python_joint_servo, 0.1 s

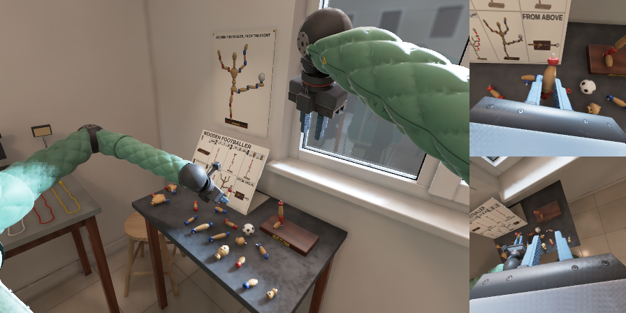R joints 116 47 -80 107 -80 93 -110, 726 -175 474, 39 16 -91, -8 -98 -21, 29. L joints 95 49 -97 126 46 -80 75, 751 157 114, 68 4 -73, -9 -99 -14, 22. Torso joints 477. Camera 216 -413 630, 66 63 -39, 70 -72 2
right.servo_j([2.032, 0.824, -1.396, 1.863, -1.398, 1.625, -1.922])
right.gripper.move(0.029)
left.servo_j([1.651, 0.852, -1.696, 2.202, 0.810, -1.397, 1.307])
left.gripper.move(0.022)
torso.move(0.477)

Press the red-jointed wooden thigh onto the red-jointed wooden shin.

right.servo_j([2.037, 0.821, -1.393, 1.857, -1.395, 1.629, -1.924])
left.servo_j([1.649, 0.767, -1.707, 2.173, 0.626, -1.420, 1.377])
left.gripper.move(0.000)
torso.move(0.473)
